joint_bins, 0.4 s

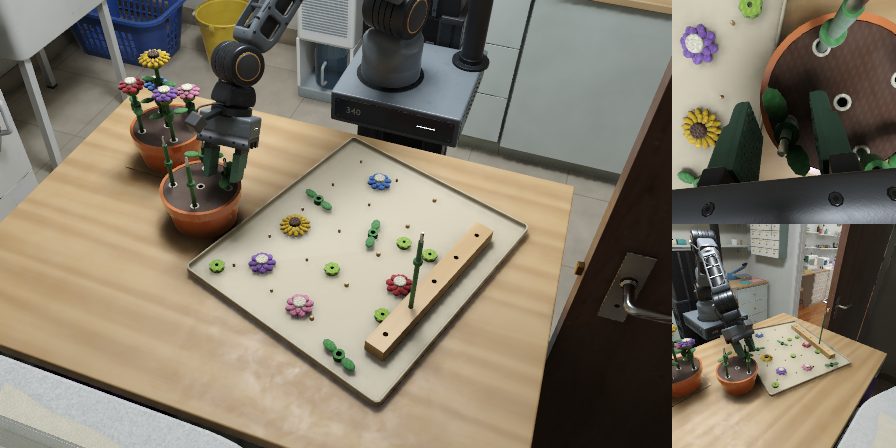R joints 18 29 96 22 28 142, 609 -148 121, 50 2 -87, 5 -100 1, 39. Torso joints 509. Base. Camera 1383 331 898, -66 -23 -71, -34 94 2

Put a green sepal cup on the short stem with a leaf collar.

128 119 122 120 142 138 105 128 128 128 128
